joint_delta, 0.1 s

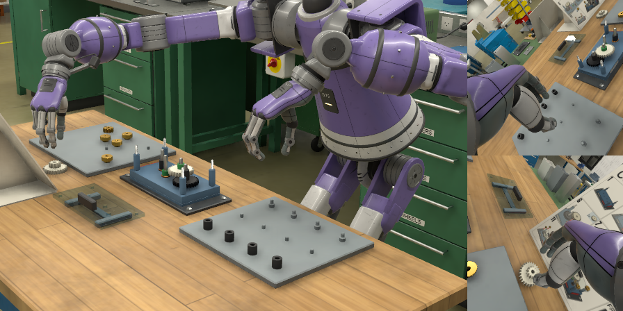R joints 105 46 -72 64 94 -59 -27, 661 -261 81, 1 1 -100, 77 64 1, 41, tips 15 18 124, 24 75 125, 6 75 125, -10 40 66. L joints 100 79 -59 122 83 -67 18, 472 271 163, 0 0 -100, -91 42 0, 40, tips 15 -19 124, 21 -74 125, 4 -74 125, -12 -75 122. Torso joints 404. Base. Camera 1408 1310 662, -59 -73 -34, -78 63 1

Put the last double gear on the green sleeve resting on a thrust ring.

R485489485476516531465499t500500500r500500500 L500500500500501501499501t500500500i500499500m500500500r500500500 B500500500
